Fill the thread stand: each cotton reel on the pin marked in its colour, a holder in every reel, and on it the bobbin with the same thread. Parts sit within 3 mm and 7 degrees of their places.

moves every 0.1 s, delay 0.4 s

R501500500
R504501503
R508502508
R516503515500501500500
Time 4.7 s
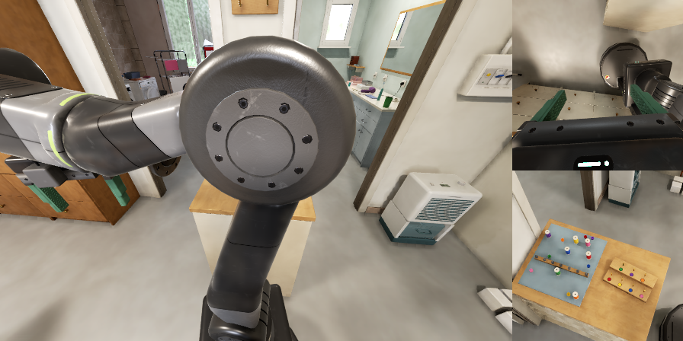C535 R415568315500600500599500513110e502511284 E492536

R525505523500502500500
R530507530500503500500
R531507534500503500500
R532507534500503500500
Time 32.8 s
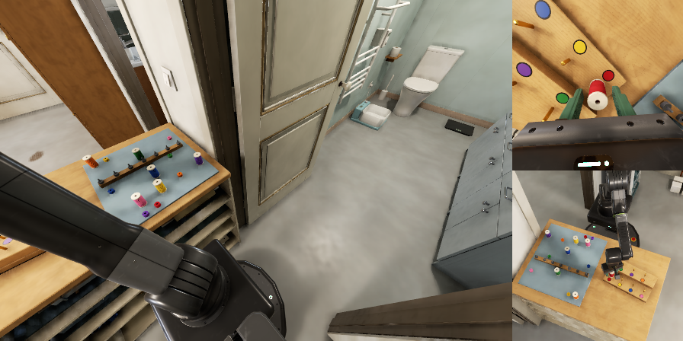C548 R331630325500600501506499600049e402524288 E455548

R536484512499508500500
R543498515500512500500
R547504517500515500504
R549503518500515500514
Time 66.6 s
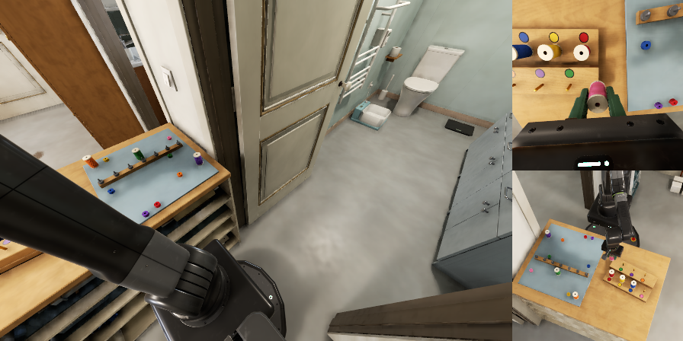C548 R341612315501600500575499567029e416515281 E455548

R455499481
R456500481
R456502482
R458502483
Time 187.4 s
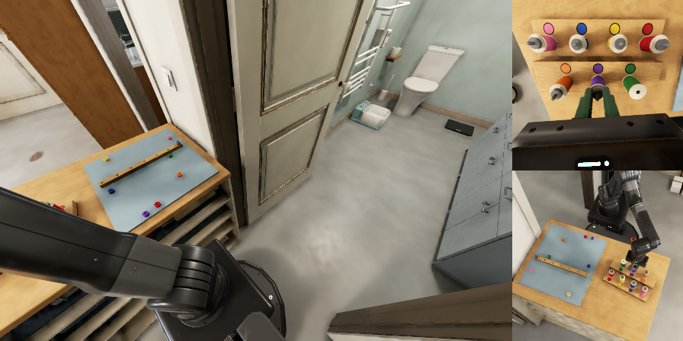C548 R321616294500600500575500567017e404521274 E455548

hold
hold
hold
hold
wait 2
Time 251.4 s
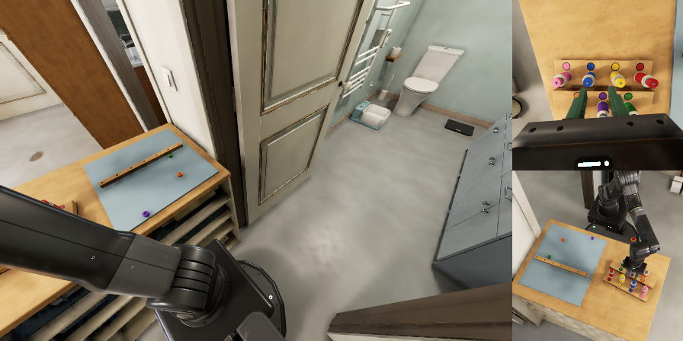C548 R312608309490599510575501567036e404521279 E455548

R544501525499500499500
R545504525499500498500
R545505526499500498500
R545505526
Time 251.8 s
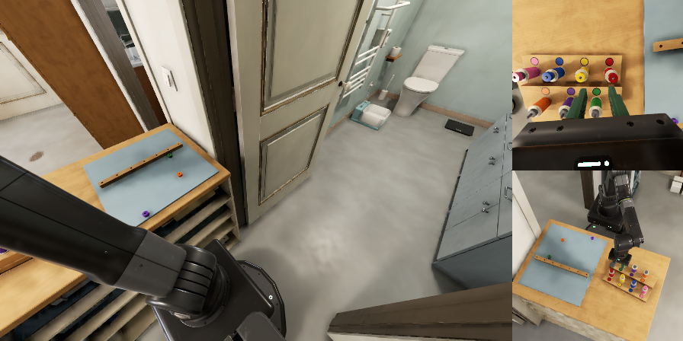C548 R331608320492599508574500567036e416515282 E455548

R545506526499500499500
R545507526499500498500
R544507525499500498500
R543507524499500499500
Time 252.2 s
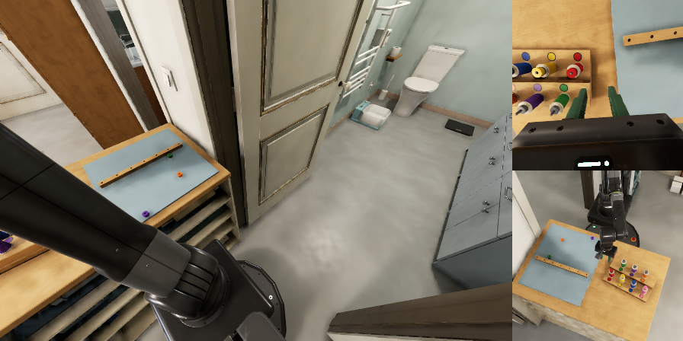C548 R353610332494600506574500567036e426512284 E455548

R544506523499500499500
R545507523499501498500
R545508523499501498500
R544509524499500498500
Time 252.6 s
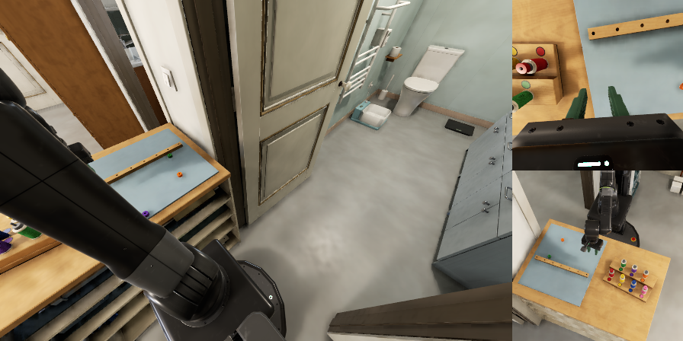C548 R369613342495600504574501567036e434510287 E455548

R544508525
R544508525499500498500
R544507525
R543508524499500498500
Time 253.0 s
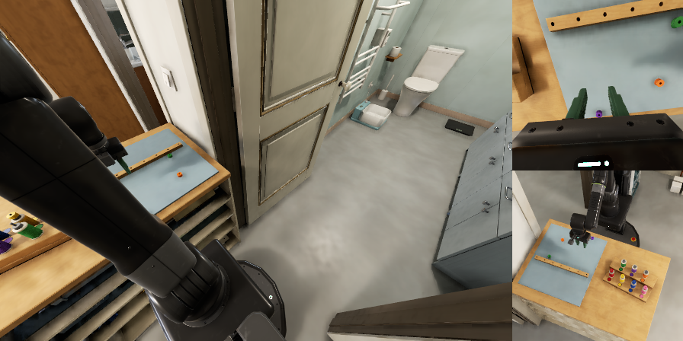C548 R388617352497600502575501567036e439509289 E455548

R539511521
R532515518
R523521512
R514524507
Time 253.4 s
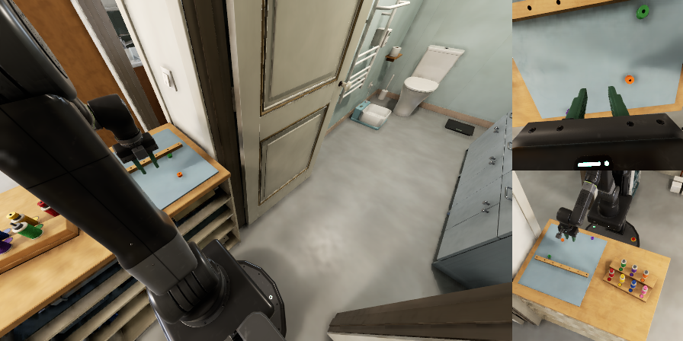C548 R407620363499600501575501567036e441510294 E455548

R505522503
R501518500
R500514499
R500510500
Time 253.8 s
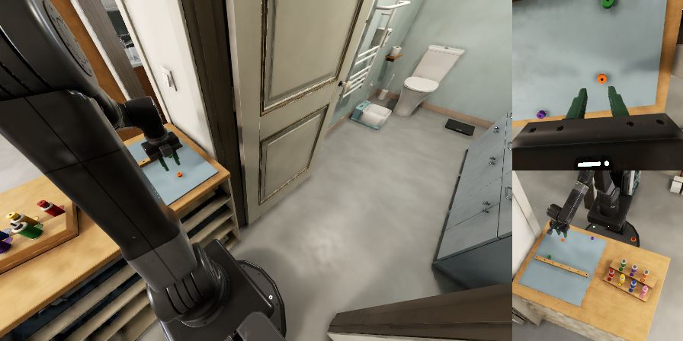C548 R419628369499600500574501567036e441512302 E455548

R500505500
hold
hold
hold
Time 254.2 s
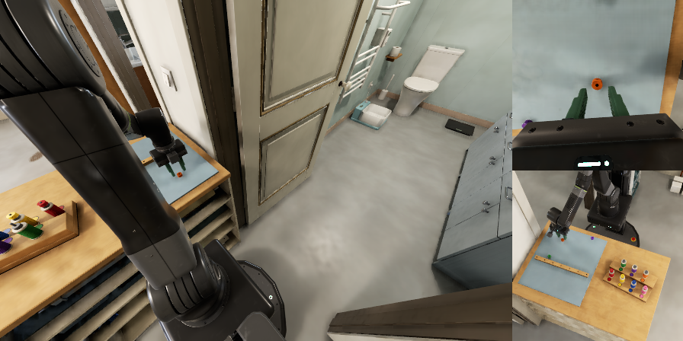C548 R420635370500600500574500567036e439513306 E455548

hold
R499500499
hold
R499500499
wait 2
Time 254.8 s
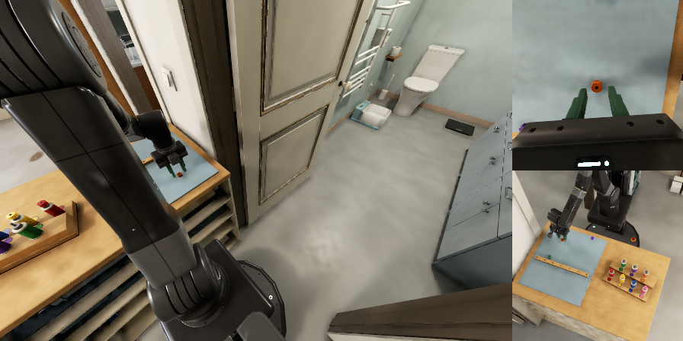C548 R420636370500600500574500567036e438513306 E455548

hold
R500502500
R499505500
R499507501
R499507501
R499505500
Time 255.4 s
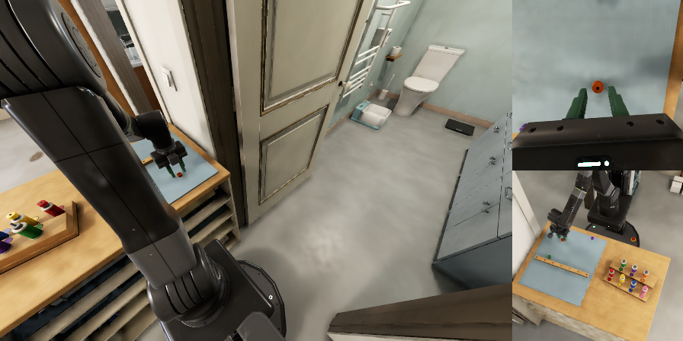C548 R420637370500600500574500567036e438514306 E455548

R499504500
hold
hold
R500499499500500500465
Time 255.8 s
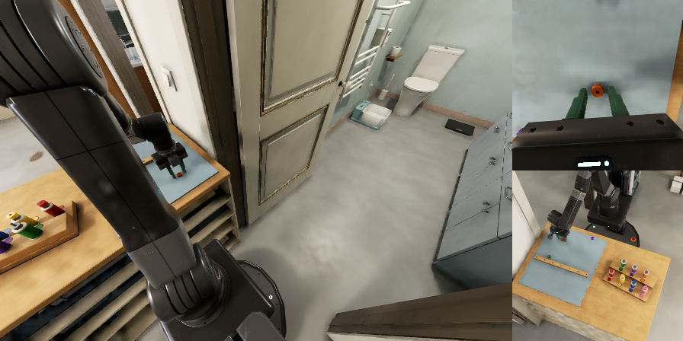C548 R419640371500600500574500567036e437515309 E455548

hold
hold
hold
hold
hold
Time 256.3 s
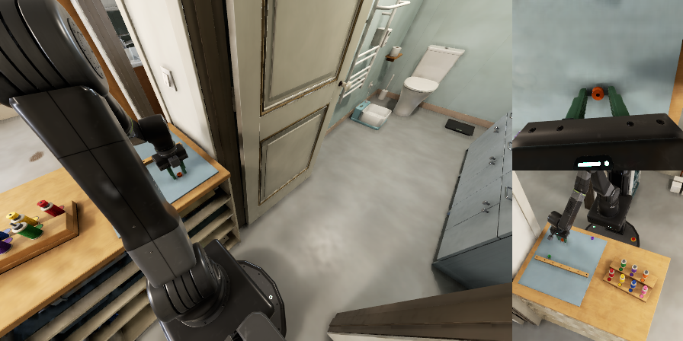C548 R419640371500600500574500567036e436515309 E455548

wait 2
R500493499
R500484499
R500476498
R498470497
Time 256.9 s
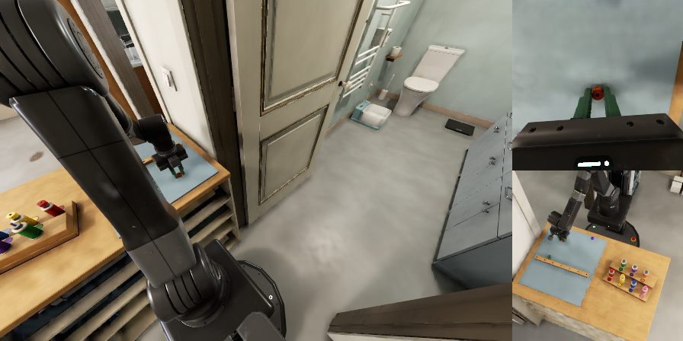C548 R419640371500600500574500567020e436515309 E455548

R492462492
R484458487
R475462481
R468470477
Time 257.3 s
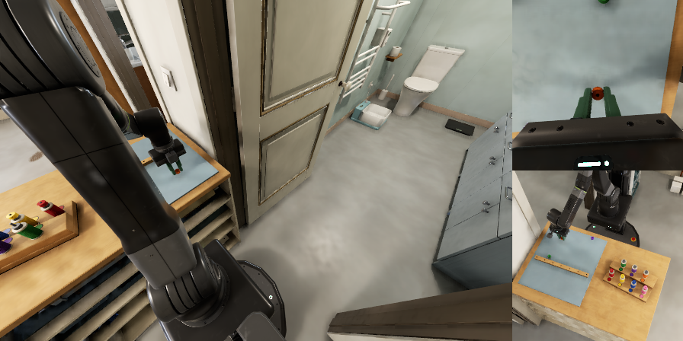C548 R418631370500600500574500567020e439512303 E455548

R464481472
R463489467
R461492466
R460492466
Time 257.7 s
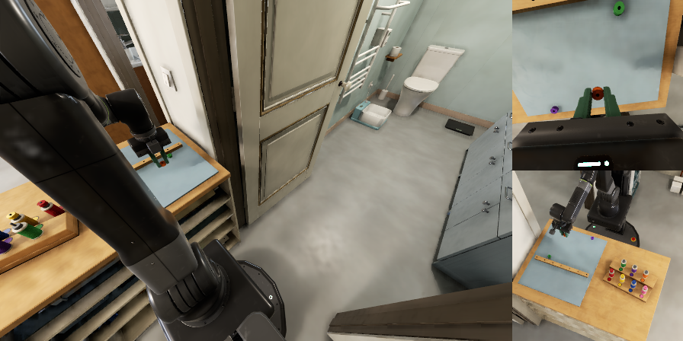C548 R408615363500600501575499567020e443509292 E455548

R459492468
R458491470
R458491470
R459491468
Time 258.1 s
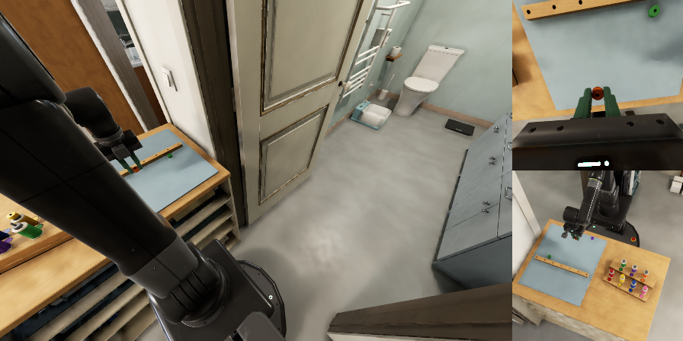C548 R392611349501600500575499567020e442508286 E455548

R459491466
R459492466
R459493466
R459494466
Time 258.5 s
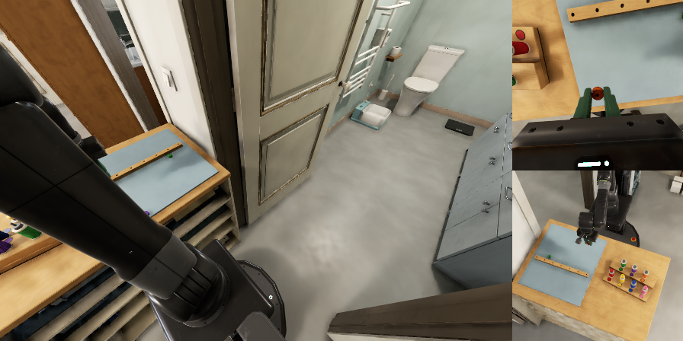C548 R374607336500600501574499567020e438508283 E455548

R459496467
R459498469
R460499469
R461499468
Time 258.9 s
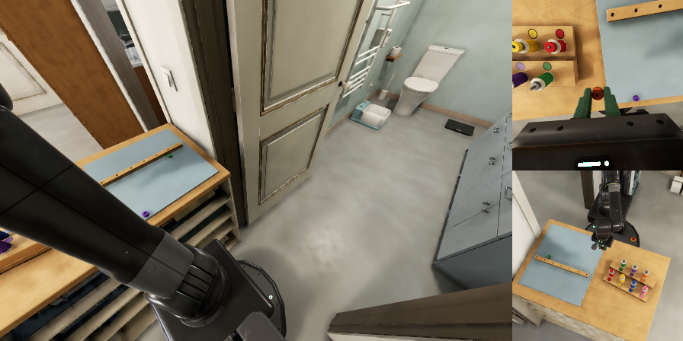C548 R353603320500600501575499567020e431510281 E455548

R461499467
R460500467
R462500468
R464499471
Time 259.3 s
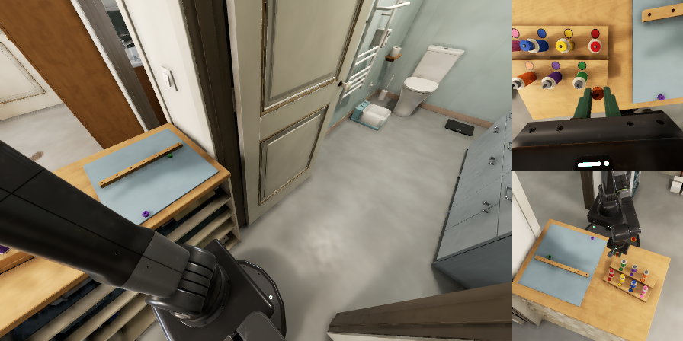C548 R338603308501600500575499567020e420513278 E455548

R467499474
R469499477
R474501480
R479504484
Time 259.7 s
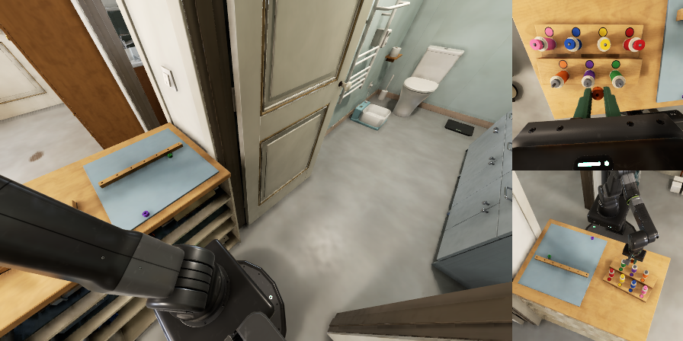C548 R321603294501600500575499567020e407519274 E455548

R486508489
R492511493
R497510496
R500508498
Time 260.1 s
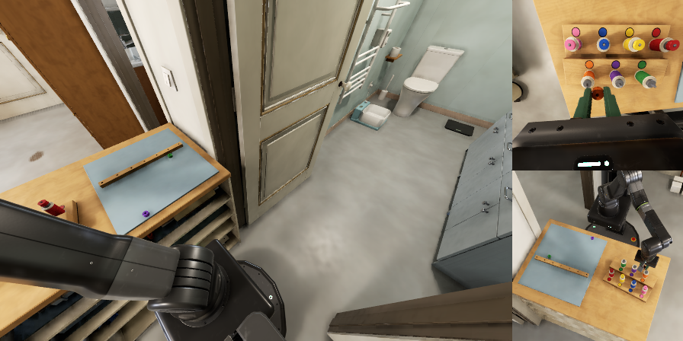C548 R309604285500600500575500567020e398525271 E455548

R501504500
hold
hold
R502499500
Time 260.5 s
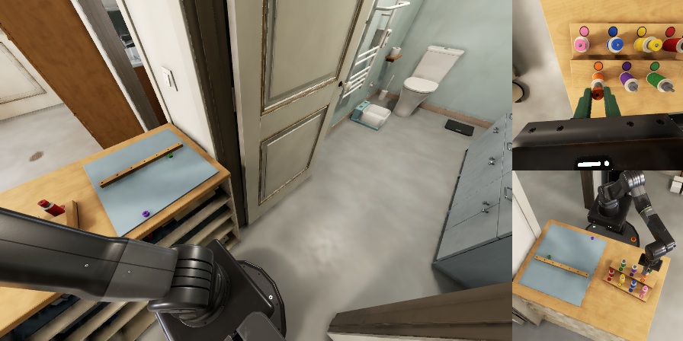C548 R306609283500600500574500567020e395527270 E455548

hold
R502499500
R503499500
R504499499
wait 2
R502499500
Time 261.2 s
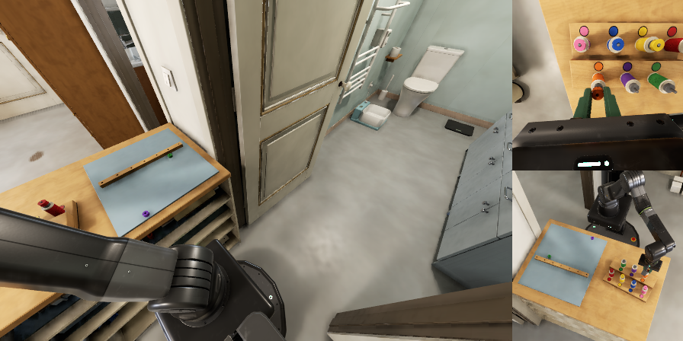C548 R306609283500600500574500567020e395527270 E455548

hold
hold
hold
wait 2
R502498501
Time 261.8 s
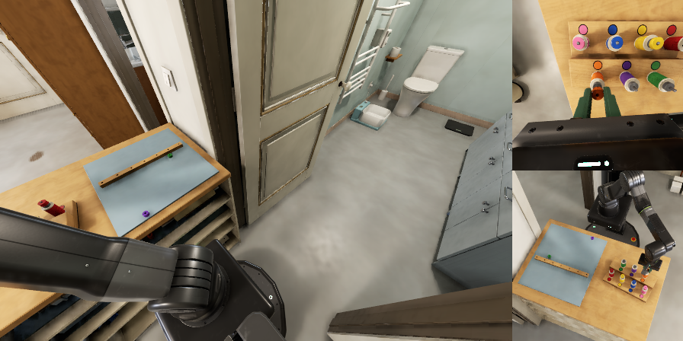C548 R307609283500600500574500567020e396526270 E455548

hold
R502499500
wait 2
R501499499
R500500499
R500501499
R501501500
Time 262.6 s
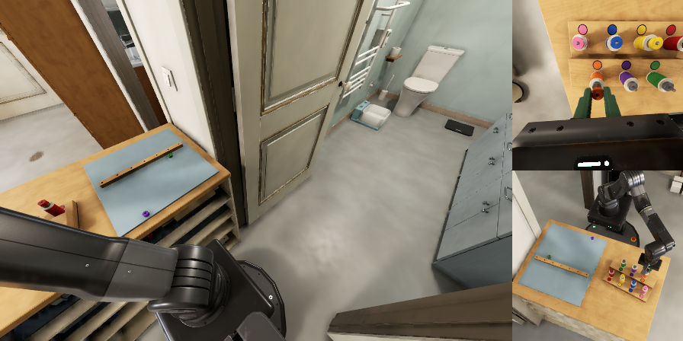C548 R307609283500600500574500567020e396526270 E455548

hold
R501500501
R502501501
R502502500
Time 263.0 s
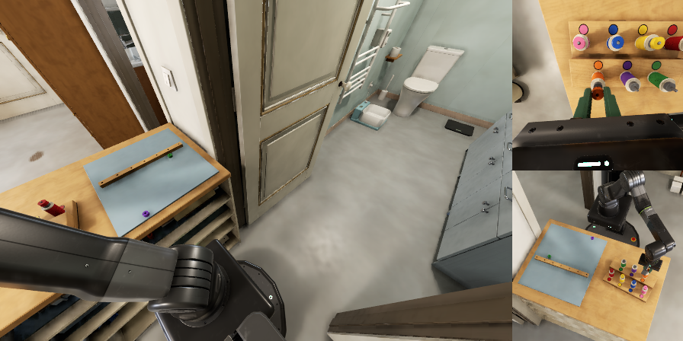C548 R307610283500600500574500567020e395526270 E455548

R501502500
R501503500
R501503501
R501503501
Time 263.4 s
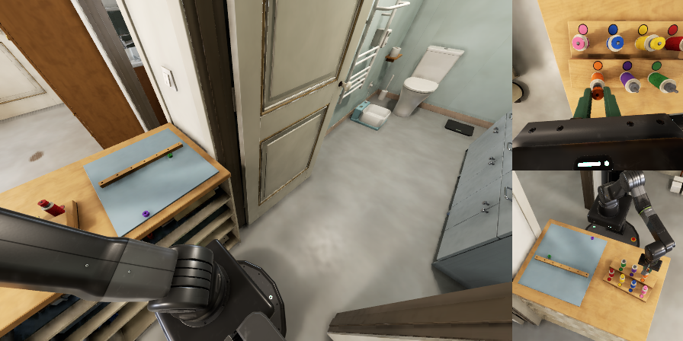C548 R307610283500600500574500567020e395526270 E455548

R501503500
R502503500
R502502500
R502502500
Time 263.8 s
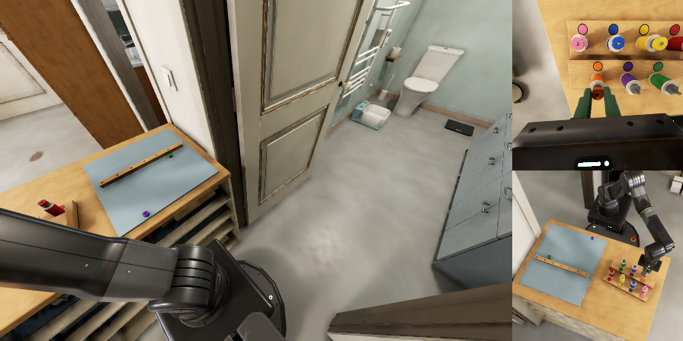C548 R307612283500600500574500567020e395527270 E455548

hold
R501501500
hold
hold
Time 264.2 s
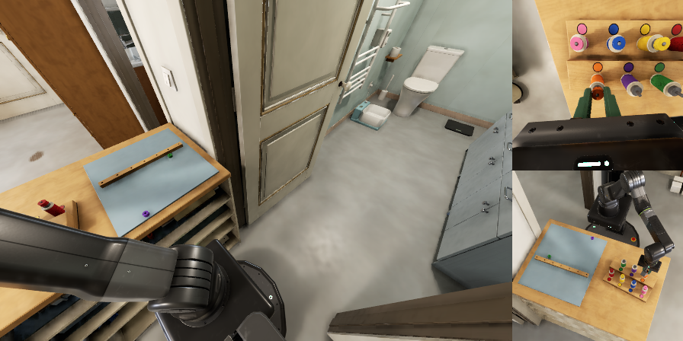C548 R307614283500600500574500567020e394527270 E455548

R501501500500500500516
hold
hold
hold
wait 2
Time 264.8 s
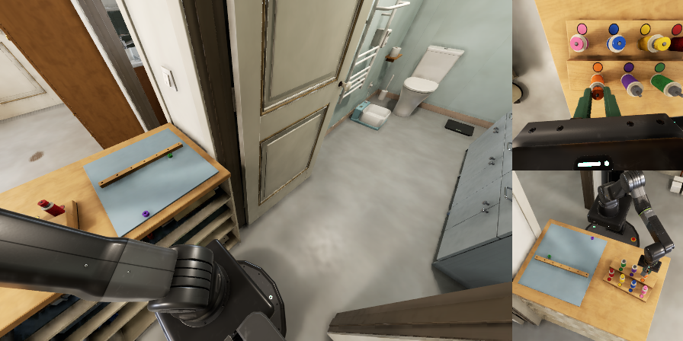C548 R307614283500600500574500567029e394527270 E455548

R502492500
R502485500
R507477502
R513475505
R527481511
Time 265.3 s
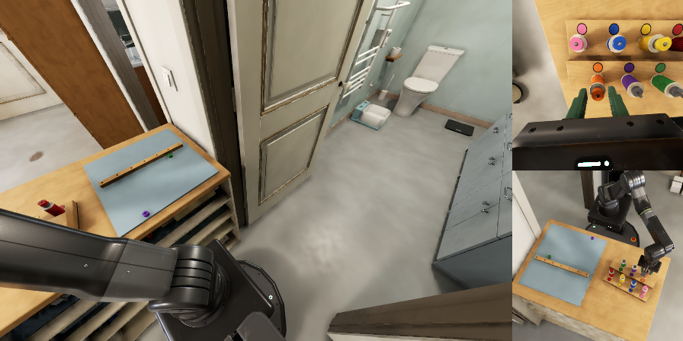C548 R307612283500600500574500567036e395527270 E455548

R538491516
R544498520
R545502522
R546503522
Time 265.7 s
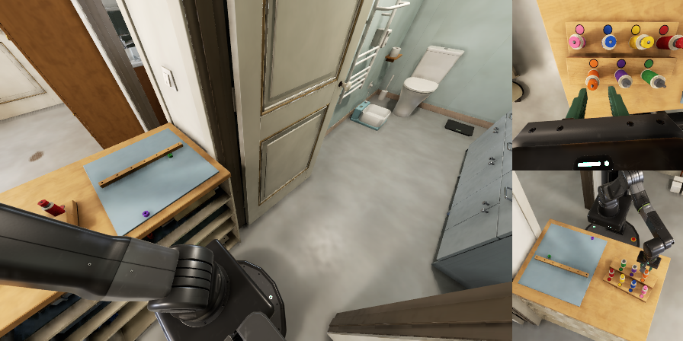C548 R313604286500600500575500567036e402522271 E455548

R547502521
R549502520
R550503519
R548505519
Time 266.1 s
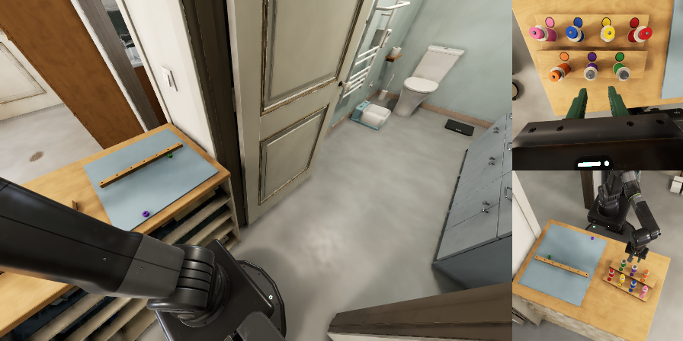C548 R332605295500600500574500567036e416515274 E455548

R546507519
R544510519
R543511519
R543513519
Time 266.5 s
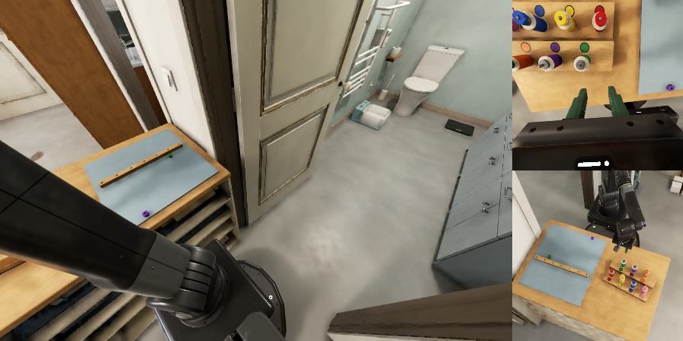C548 R352607303500600500574500567036e432509276 E455548

R545514518
R545514519
R543513520
R541514519
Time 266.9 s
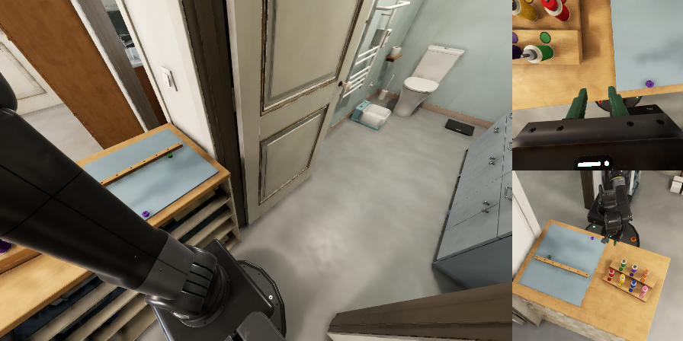C548 R371612311500600500574500567036e443507276 E455548

R539515518
R535518517
R529521515
R519524510
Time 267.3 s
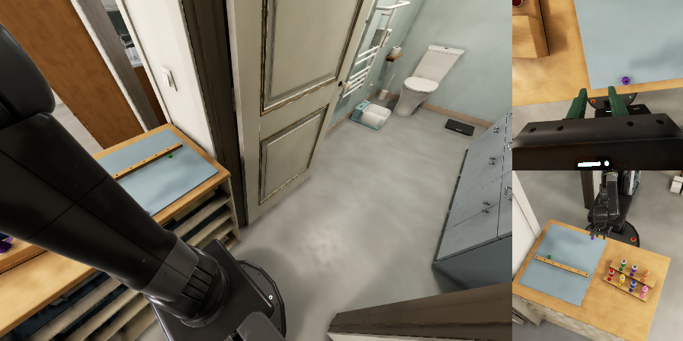C548 R389618319500600500574501567036e451506275 E455548

R511524505
R504522502
R501519500
R500515500
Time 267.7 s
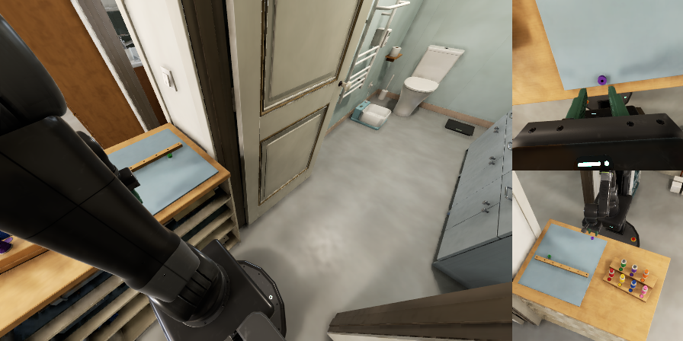C548 R402627325500600500575501567036e450506277 E455548

R501510500
hold
R500501499
hold
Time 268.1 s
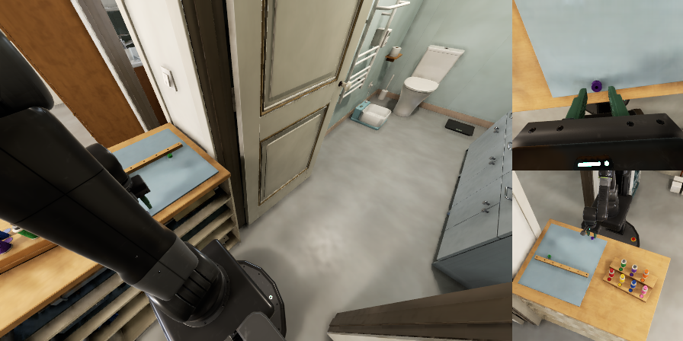C548 R403635326500600500574500567036e444507281 E455548

hold
hold
hold
R500500500
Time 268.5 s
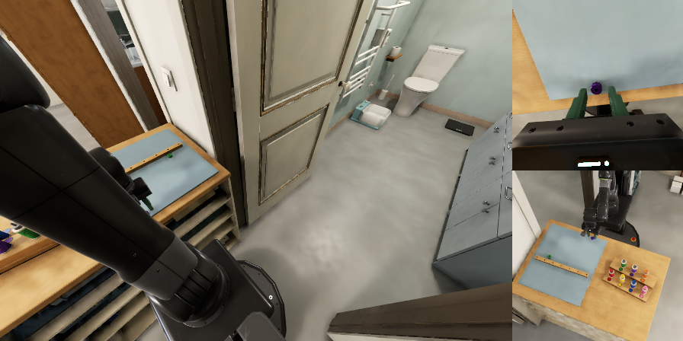C548 R403637326500600500574500567036e443507282 E455548

R499500500
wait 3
R500502500
R500505500
R500506500
R500505499
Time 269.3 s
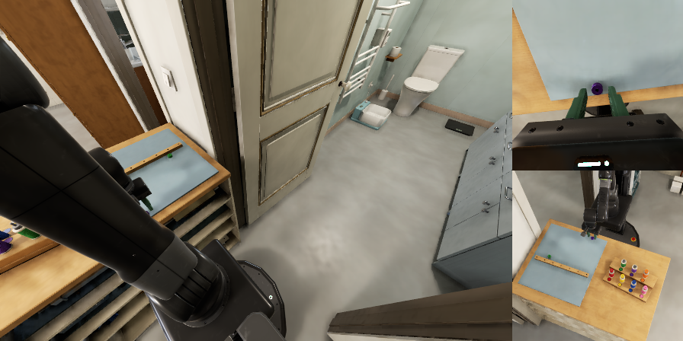C548 R403637326500600500574500567036e443507282 E455548

R500505499
R501505499
hold
hold
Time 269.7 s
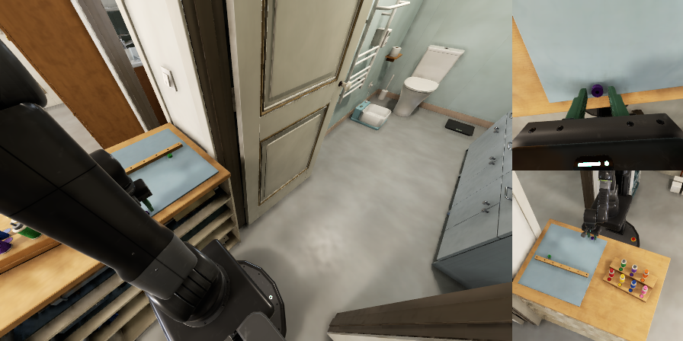C548 R402639325500600500574500567036e441508283 E455548

R500499500500500500465
hold
R500500500
hold
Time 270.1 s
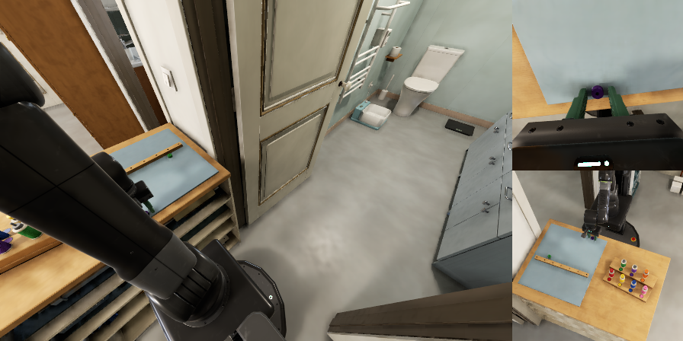C548 R403640325500600500574500567036e440508284 E455548

hold
hold
hold
hold
R500493500
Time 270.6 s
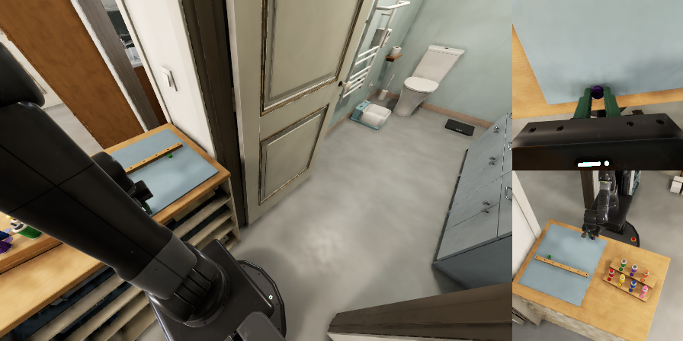C548 R403640325500600500574500567019e440508284 E455548

R499485501
R499476501
R498469500
R494461496
R487455493
R476455489
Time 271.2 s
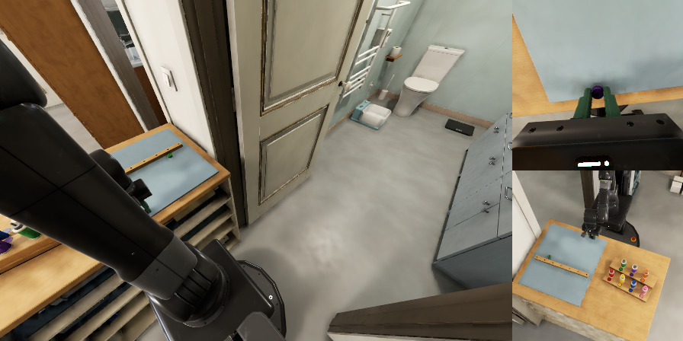C548 R402636326500600500574500567019e444507281 E455548

R464461487
R456473484
R452483482
R450489481
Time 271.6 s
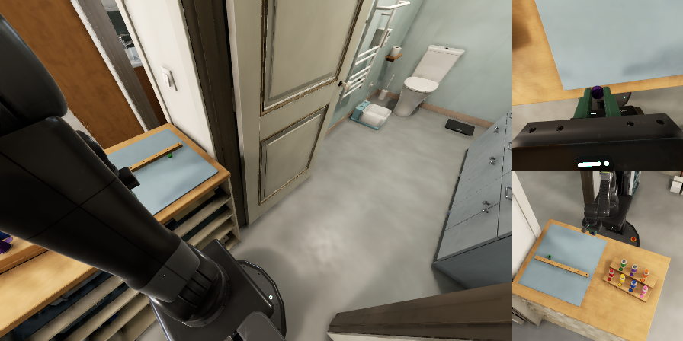C548 R398619324500600500575500567019e455506274 E455548

R450492480
R450493481
R450493482
R449495482
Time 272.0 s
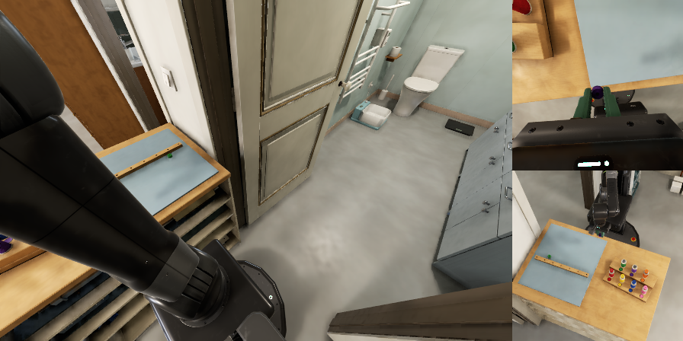C548 R379608317501600501574499567019e448506276 E455548

R449497480
R451498480
R454497481
R458498482
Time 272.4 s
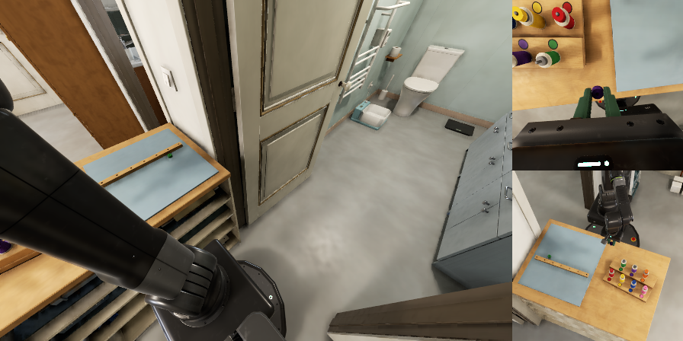C548 R357604309501600500575499567019e433509277 E455548

R463499483
R468501486
R473504490
R481509493
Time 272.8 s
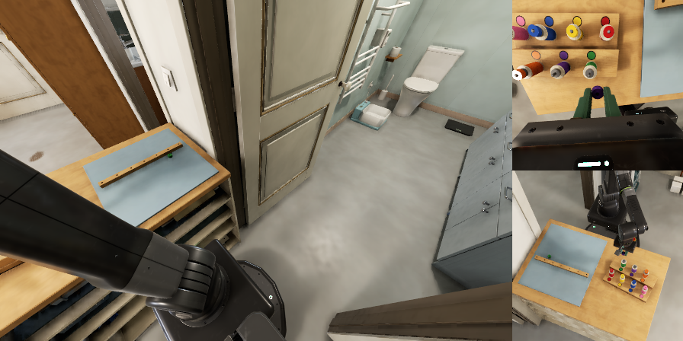C548 R336603300501600500575499567019e418514276 E455548

R489511496
R496510498
R500508499
R502504499
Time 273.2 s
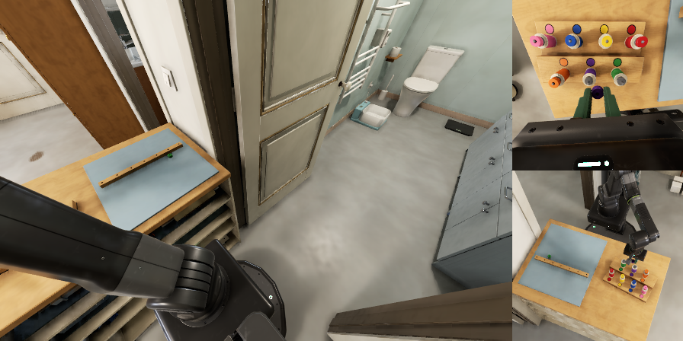C548 R323605295501600500575499567019e408519275 E455548

hold
hold
hold
hold
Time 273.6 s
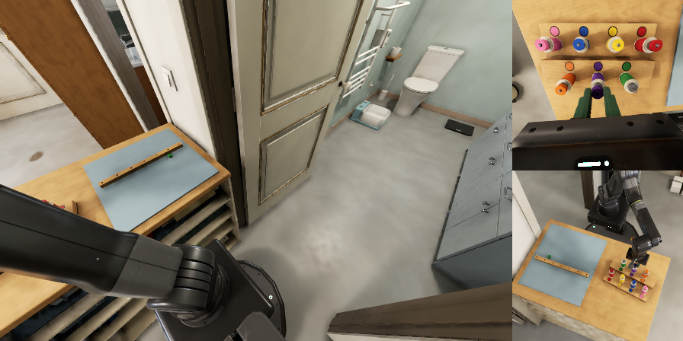C548 R321609294500600500575500567019e406520274 E455548

hold
R503498501
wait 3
R501500498
R502501497
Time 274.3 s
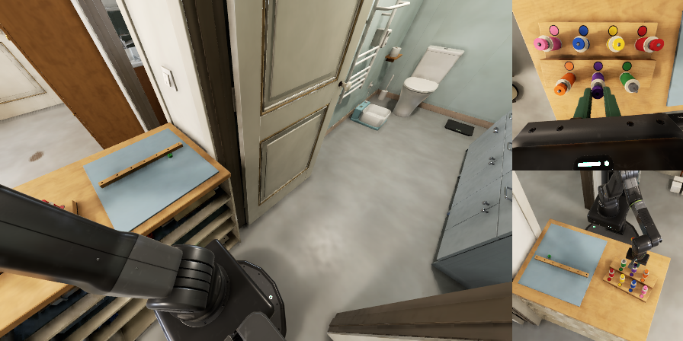C548 R321609294500600500574500567019e406520274 E455548

hold
hold
hold
R501500501
